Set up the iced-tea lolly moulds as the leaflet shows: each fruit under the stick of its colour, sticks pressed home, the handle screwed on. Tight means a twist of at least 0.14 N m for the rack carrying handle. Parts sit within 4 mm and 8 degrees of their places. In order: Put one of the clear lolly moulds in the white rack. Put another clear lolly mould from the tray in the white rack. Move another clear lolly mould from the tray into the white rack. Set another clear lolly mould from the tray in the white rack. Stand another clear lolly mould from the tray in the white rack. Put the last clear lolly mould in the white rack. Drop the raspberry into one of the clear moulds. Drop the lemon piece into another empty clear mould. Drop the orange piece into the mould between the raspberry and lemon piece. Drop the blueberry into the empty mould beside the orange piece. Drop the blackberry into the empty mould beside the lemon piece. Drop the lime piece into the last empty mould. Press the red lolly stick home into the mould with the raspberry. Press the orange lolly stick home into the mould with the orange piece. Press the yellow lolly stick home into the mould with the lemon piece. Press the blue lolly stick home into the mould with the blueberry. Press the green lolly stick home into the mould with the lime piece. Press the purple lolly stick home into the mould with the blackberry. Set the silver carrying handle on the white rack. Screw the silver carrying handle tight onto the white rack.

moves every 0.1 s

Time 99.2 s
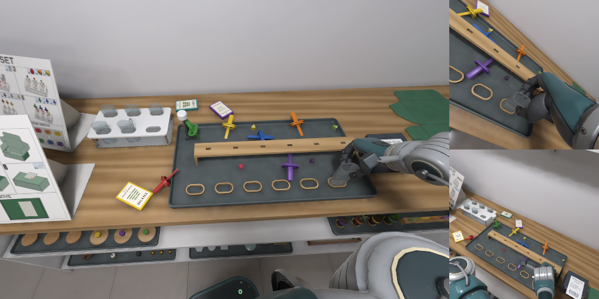C553 R586618322500600501496499600023t515526624i524564625m506564625r490540562l479540556e616544225 E479553

R497477502r500500497l500500498
R490470507r500500497l500500498e500497504
R482468512e503501512
R473470515r500501498l500501498e505503522
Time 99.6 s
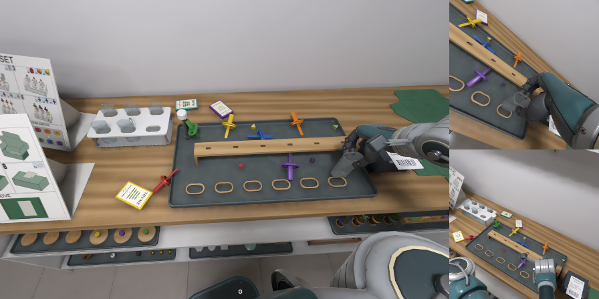C553 R582607325500600501496499600023t515526624i524564625m506564625r490540559l479540554e616542226 E479553

R468473517e506504530
R464477517
R461481516r499501499l500501499
R458489512
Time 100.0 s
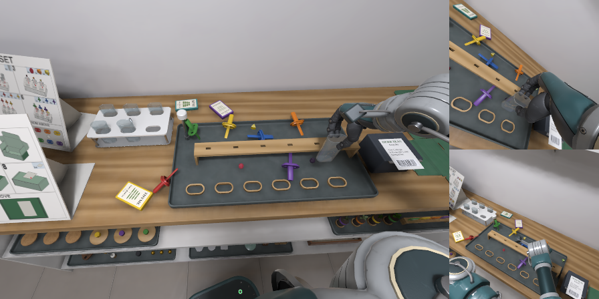C553 R568597332500600500496500600023t515526624i524564625m506564625r490541557l479541552e619544240 E479553

R456495510
R455497511r500501499l500500499
R454498513
R455499511
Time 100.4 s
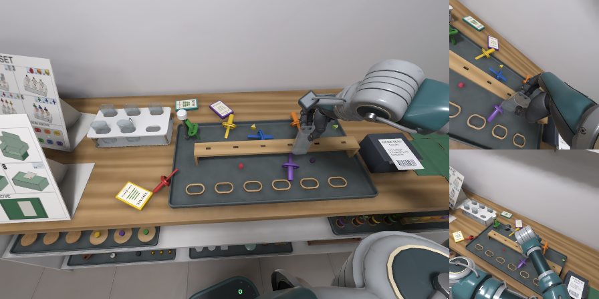C553 R550595337500600500496500600023t515526624i524564625m506564625r490542556l478542551e618548262 E479553

R455499509
R455498510
R454498511
R454498510
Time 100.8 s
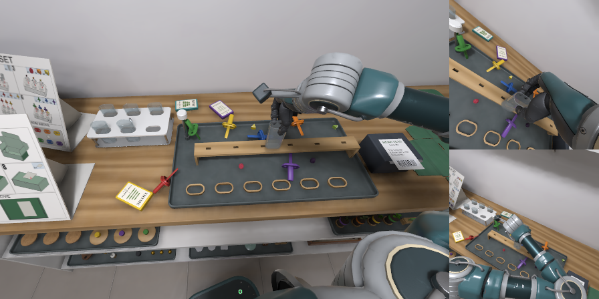C553 R532595342500600500496500600023t515526624i524564625m506564625r490542556l478541551e610554285 E479553

R455498508e470509547
R455498505
R454498502
R453500498
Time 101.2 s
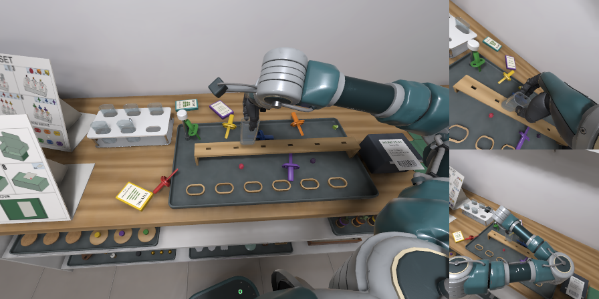C553 R513594344500600500496500600023t515526624i524564625m506564625r490542556l478541551e595558305 E479553

R453500497
R454500496
R454500496
R453499496
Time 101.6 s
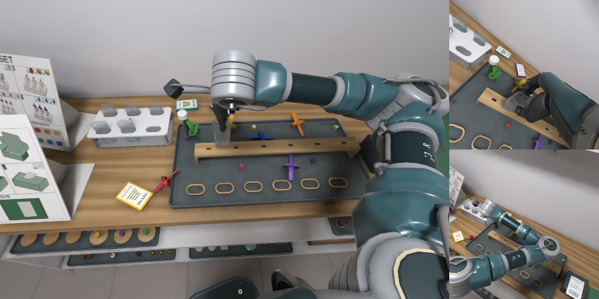C553 R494595344500600500496500600023t515526624i524564625m506564625r490542556l478541551e577561319 E479553

R452498496
R452497496e453494519
R452498496e456485516
R453497495e456482512
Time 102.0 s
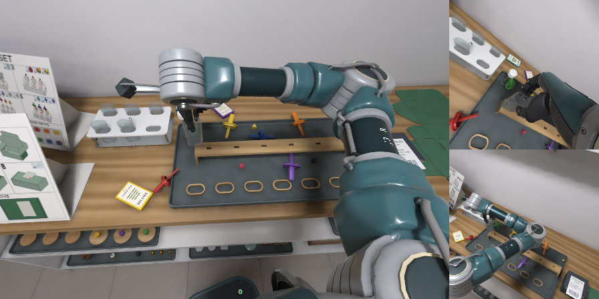C553 R474593343500600500496500600023t515526624i524564625m506564625r490542556l478541551e557557328 E479553

R455497495e458481509
R457498497e460486506
R460501503
R465499514
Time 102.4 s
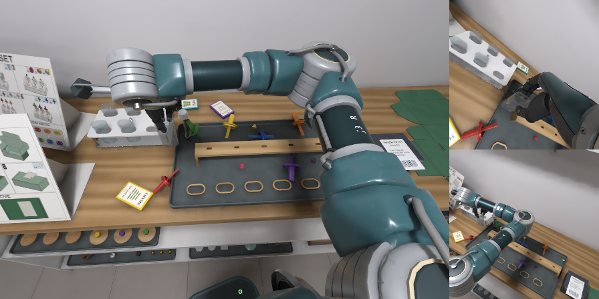C553 R457593343500600500496500600023t515526624i524564625m506564625r490542556l478541551e540553331 E479553

R471500525
R475498533
R477498536
R476499537
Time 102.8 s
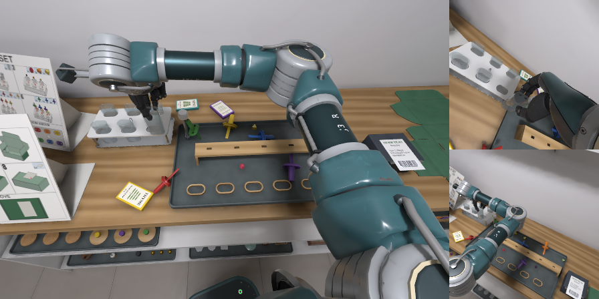C553 R446593356501600500496500600023t515526624i524564625m506564625r490542556l478541551e530552330 E479553

R477502535
R481510528
R487517520
R494521509
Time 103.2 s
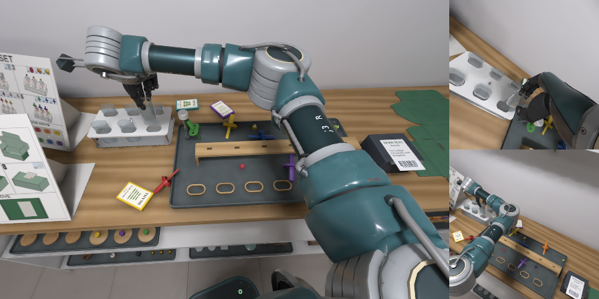C553 R438597368501600500496500600023t515526624i524564625m506564625r490542556l478541551e522553329 E479553

R498518502
R500510498
hold
hold
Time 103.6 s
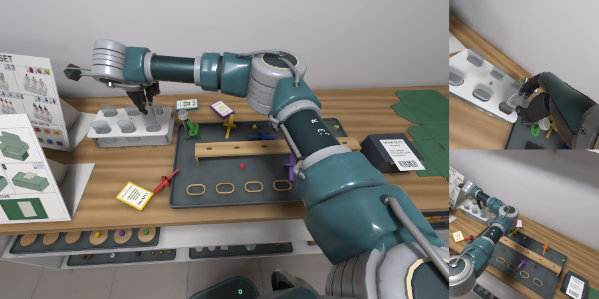C553 R438602369500600500496500600023t515526624i524564625m506564625r490542556l478541551e522555329 E479553

hold
hold
hold
R500500498
R500499497
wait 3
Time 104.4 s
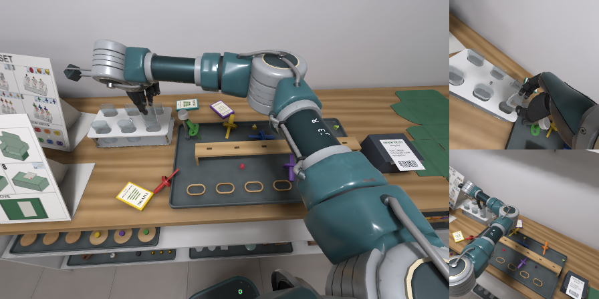C553 R438602368500600500496500600023t515526624i524564625m506564625r490542556l478541551e522555329 E479553

R500501497500499499500
R500503495499498499500
R500503496
R499503497
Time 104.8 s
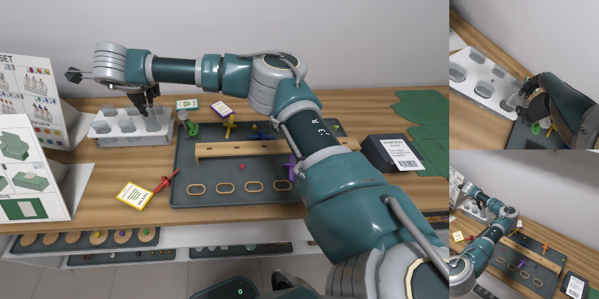C553 R438603368501600499494501600023t515526624i524564625m506564625r490542556l478541551e522556329 E479553

R499504498
R499505498
R500505499
R500505499
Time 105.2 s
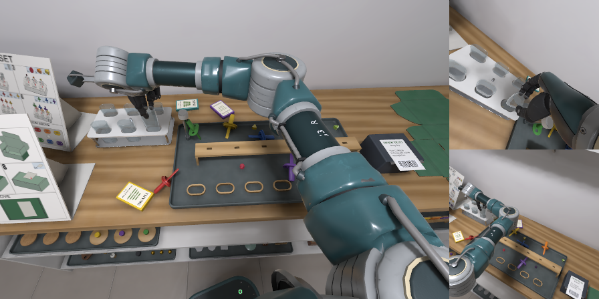C553 R438605367501600499494501600023t515526624i524564625m506564625r490542556l478541551e522557329 E479553

R501505499
R500506498
R500508498
R500510498
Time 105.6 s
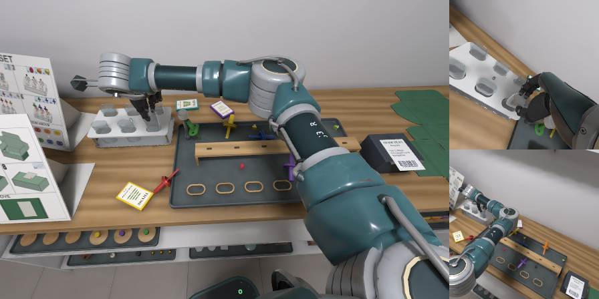C553 R438608367501600499494501600023t515526624i524564625m506564625r490542556l478541551e522558329 E479553

R500511498
R500511498
R500511498
R499512498
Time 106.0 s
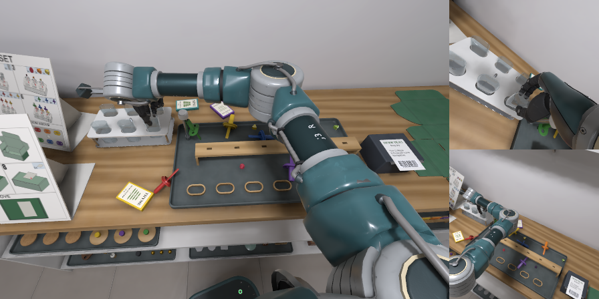C553 R438613367501600500494501600023t515526624i524564625m506564625r490542556l478541551e523560329 E479553

R499512498
R499511498
R500508499
R499506499
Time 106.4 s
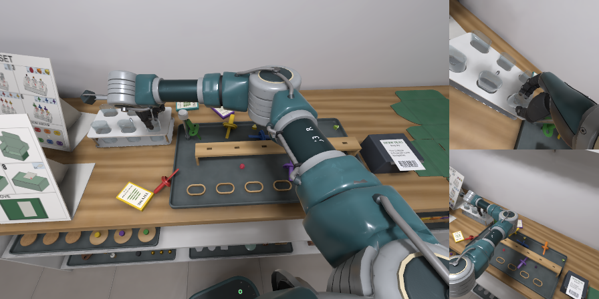C553 R438618367501600499494501600023t515526624i524564625m506564625r490542556l478541551e522563329 E479553

hold
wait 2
Rt501513497i499494499m500494498
Rt500505499i500498499m500498499
Rt500499500i500501500m500501500
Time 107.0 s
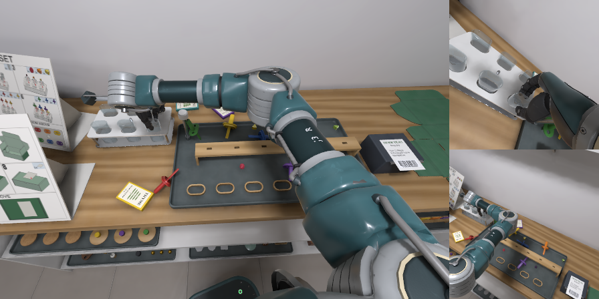C553 R438618367501600499494501600024t515525624i524564625m506565625r490542556l478541551e522563329 E479553

Rt500499500i500501500m500501500
Rt500498500i500502500m500502500
Rt500498500i500502500m500502500
Rt500495500i500507500m500507500r500499501l500499501
Rt500490500i500512500m500512500r500497503l501498503
Ri500512500m500512500r500498506l501498505
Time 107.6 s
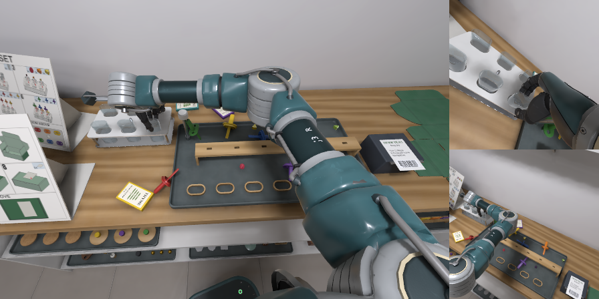C553 R438618367501600499494501600039t515519624i524573625m506573625r490541557l478540552e522563329 E479553

hold
Rr500500503
Rr500500502l500500502
Rr500500502
Rr500500502l500500502
Rr500500502l500500502
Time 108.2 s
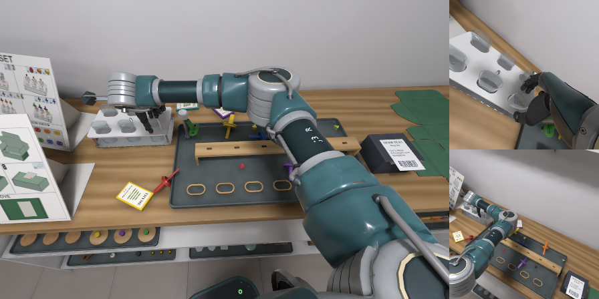C553 R438618367501600499494501600052t515513624i524580625m506580625r490540564l479539558e522563329 E479553

Rr500500502
Rl500500501
R500498499
R500493499
R500485499
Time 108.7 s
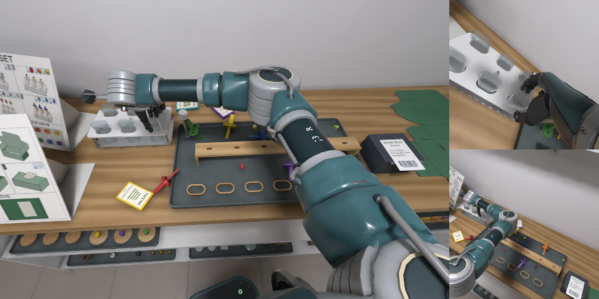C553 R438616367501600499494501600052t515513624i524580625m506580625r490540566l478539559e522563329 E479553

R499477499e499492501
R498473499e498492500
R498477499
R499484499
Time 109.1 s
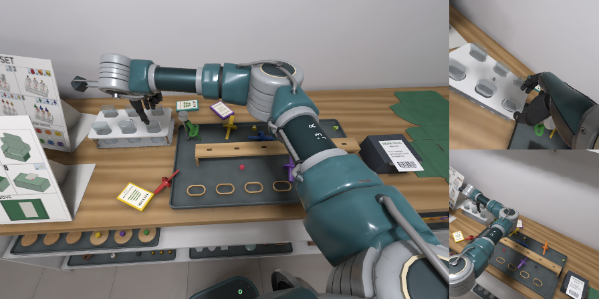C553 R438608368501600499494501600052t515513624i524580625m506580625r490540566l478539559e522560329 E479553

R500494499
R500497499
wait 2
Ri499502500m500499500
Rt500494501i498508502m499490497
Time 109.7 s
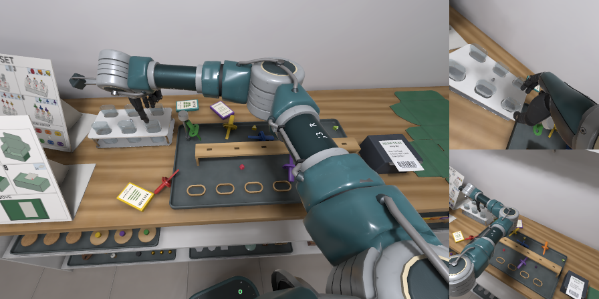C553 R438607368501600499494501600052t515513624i524580625m506580625r490540566l478539559e522559329 E479553

Rt500485501i495515501m499471479
Rt500479499i493520499m500466460
Rt500482498i494516497m500478461
Rt500489498m501492475
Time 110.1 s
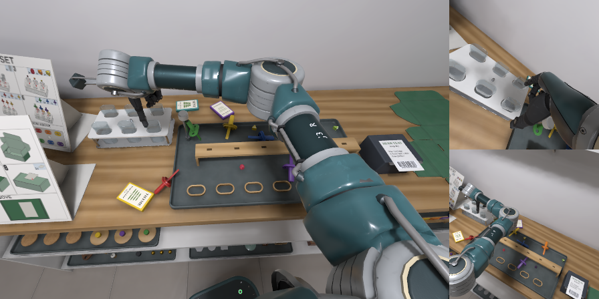C553 R438607368501600499494501600066t515493624i517603625m505545588r490540566l478539559e522559329 E479553

Ri498503499m501499488
Rm501499494
Rm500500496
R502499494501502500500t501505501i500493501
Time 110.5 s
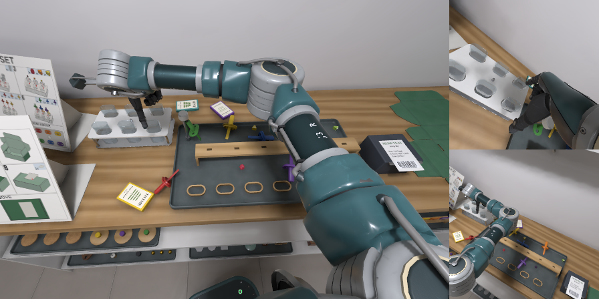C553 R438607368501600499494501600071t515488623i515604624m506544575r490540566l478539559e522559329 E479553

R507497486501505501500t500511501i500488501
R514495477501509503500t500513501i500488501
R520493469500514504500t500513500e515505502
R523492465500516504500t500512500i500492499
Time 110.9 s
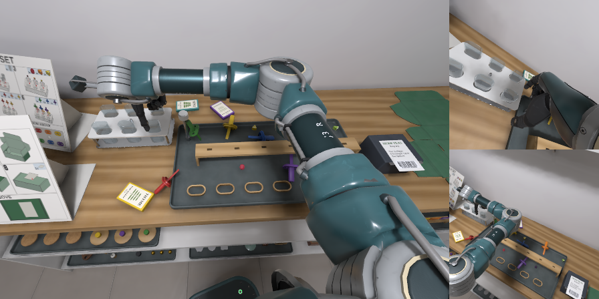C553 R443604360497600501507499600050t515502624i515590626m506544574r490540566l478539559e527559330 E479553

R523491463500516503500t500513500i500491499e510496501
R522491464501516503500t500513500i500490500e510483502
R523494466501517503500t500511500i500489500e508478502
R524498472501517503500t500509500i500488500
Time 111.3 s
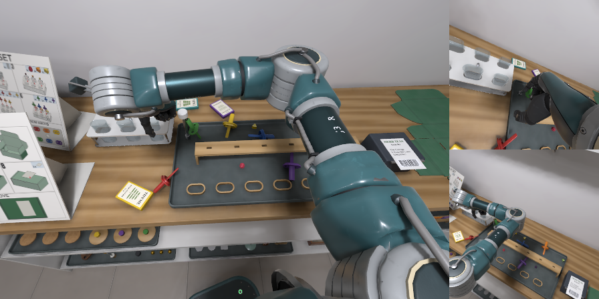C553 R452601345492600504530499596029t515517624i515578626m506544574r490540566l478539559e531553331 E479553

R524500481501517503500t500499500i500498500
R524507487501517502500t500505499i500494499m500500499r500500499
R524507493502517501500t500502500i500496500m501500500r500500501
R525508494503516501500t500504500m500499500
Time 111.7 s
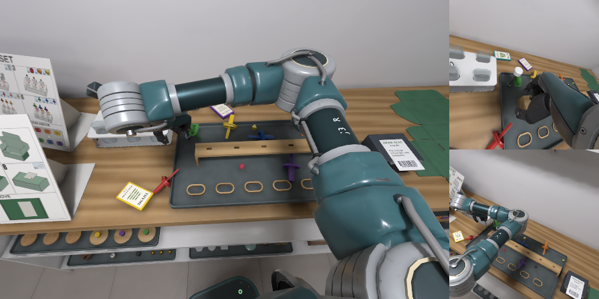C553 R463603340489599509552498586020t515522624i515570625m506544574r490540565l478539559e535556331 E479553

R525508493503516502500m500500501r500500501
R525507492503517502500t501509498i501491498m500500498r500501498l501500499
R525506493503517501500t500501500i500498500m500501500r500500499l501500500
R524506494503516501500i500502500l500500501e503446497
